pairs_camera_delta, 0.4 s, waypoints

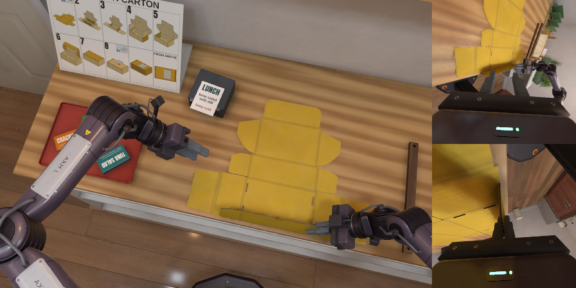R 272 244 1074, -72 23 65, -21 83 -52, 2. L -45 25 968, 74 37 57, 66 -21 -72, 38. Base. Camera 2023, 0 -32 -95

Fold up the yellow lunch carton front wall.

R: position x=+3 y=-12 z=+17 rotation rx=-24.3 ry=-5.4 rz=+1.7 grip=-2 | L: position x=-7 y=+6 z=+5 rotation rx=-10.4 ry=+10.2 rz=-1.0 | base forward=+0 left=+0 turn_left=+0.0
